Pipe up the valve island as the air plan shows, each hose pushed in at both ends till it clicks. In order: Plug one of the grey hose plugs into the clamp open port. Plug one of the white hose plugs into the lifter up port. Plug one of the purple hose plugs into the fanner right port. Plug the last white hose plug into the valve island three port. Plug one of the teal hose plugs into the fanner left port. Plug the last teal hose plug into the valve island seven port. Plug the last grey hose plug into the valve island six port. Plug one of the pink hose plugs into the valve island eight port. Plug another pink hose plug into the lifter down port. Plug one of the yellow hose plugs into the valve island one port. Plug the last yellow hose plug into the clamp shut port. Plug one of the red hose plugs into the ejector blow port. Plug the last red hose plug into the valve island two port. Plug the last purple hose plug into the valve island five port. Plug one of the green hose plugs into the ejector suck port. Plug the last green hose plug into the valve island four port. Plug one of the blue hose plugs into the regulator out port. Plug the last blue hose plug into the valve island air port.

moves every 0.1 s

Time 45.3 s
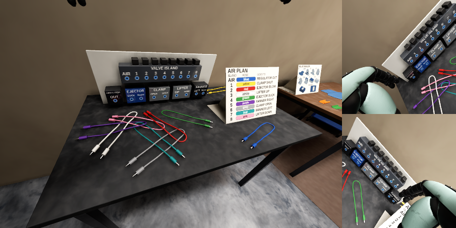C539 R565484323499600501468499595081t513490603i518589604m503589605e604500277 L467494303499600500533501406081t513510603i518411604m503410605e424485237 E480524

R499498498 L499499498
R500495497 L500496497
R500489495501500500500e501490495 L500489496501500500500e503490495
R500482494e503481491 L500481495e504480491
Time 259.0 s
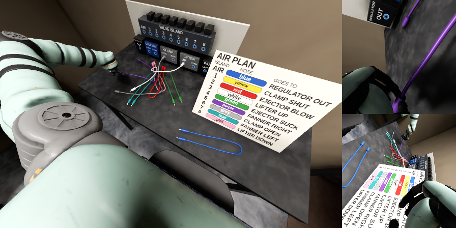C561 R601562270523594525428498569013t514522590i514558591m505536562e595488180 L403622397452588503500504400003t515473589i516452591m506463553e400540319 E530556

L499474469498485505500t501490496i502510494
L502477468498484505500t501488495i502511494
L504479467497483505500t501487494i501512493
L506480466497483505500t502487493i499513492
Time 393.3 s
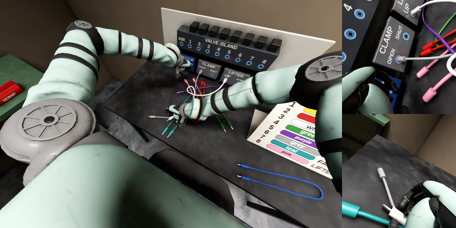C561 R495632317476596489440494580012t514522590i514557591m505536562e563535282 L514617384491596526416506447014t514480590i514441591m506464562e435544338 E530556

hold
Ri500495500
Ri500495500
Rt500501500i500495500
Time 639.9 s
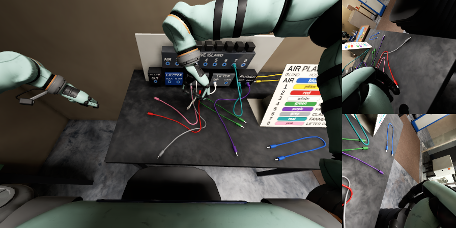C558 R519576314479595477586507450013t514521590i514558591m506536562e572515305 L419595319496598522402493518011t514477590i514444591m505464562e370539252 E500552

hold
hold
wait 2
R495504493499501500500t500499500i500501500
R489510487498501500500
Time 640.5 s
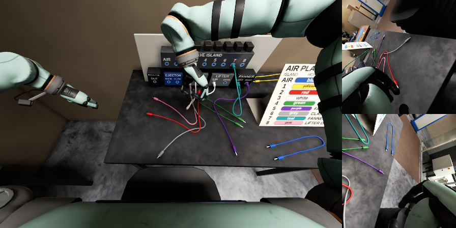C558 R518576314479595476586507450013t514521590i514558591m506536562e571516306 L418595319496598522402493517011t514477590i514444591m505464562e369539251 E500552

R484515481497502501500
R481520477497503501500
R480523477496503501500
R481524477496503501500
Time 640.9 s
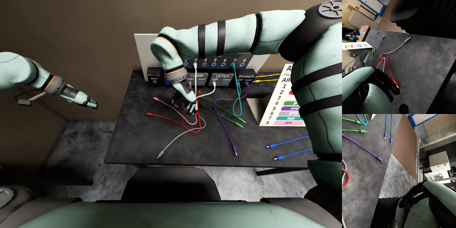C558 R510584305478594473585505447015t514520590i514559591m506536562e567526309 L418595319496598522402493517011t514477590i514444591m505464562e369539251 E500552

R482526478496503501500
R482527479496503501500
R483528479496503501500
R485529480496503501500
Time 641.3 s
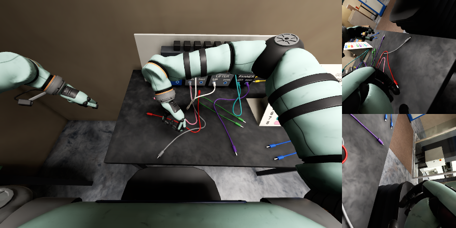C558 R500599294476591467582501443015t514520590i514559591m506536562e560539311 L418595319496598522402492517011t514477590i514444591m505464562e370539251 E500552

R486531481496504501500
R487532482496504501500
R488532483497502502500
R489532484498501502500
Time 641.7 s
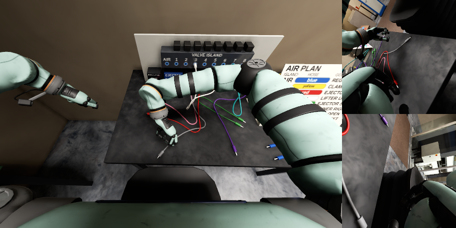C558 R494613286473589463579498439015t514520590i514559591m506536562e555552311 L418595319496598522402492517011t514477590i514444591m505464562e370539251 E500552

R492530487498501502500
R494526489
R496520492499501501500
R498514494
